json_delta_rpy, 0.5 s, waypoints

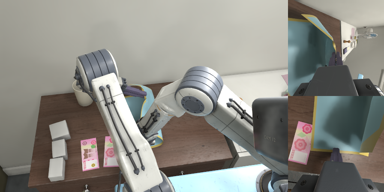R 591 159 15, 31 2 -95, 7 -100 0, 0. L 754 129 151, 5 -85 -53, 3 -53 85, 2. Camera 75 224 942, 64 -9 -76, -15 -99 0

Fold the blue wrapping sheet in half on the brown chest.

{"right": {"position": {"x": 0.5, "y": -0.4, "z": -4.0}, "rotation": {"roll": -0.1, "pitch": 0.1, "yaw": 0.0}}, "left": {"position": {"x": -19.1, "y": 84.6, "z": -67.5}, "rotation": {"roll": 6.4, "pitch": 0.3, "yaw": 0.5}, "grip": 0.00}}
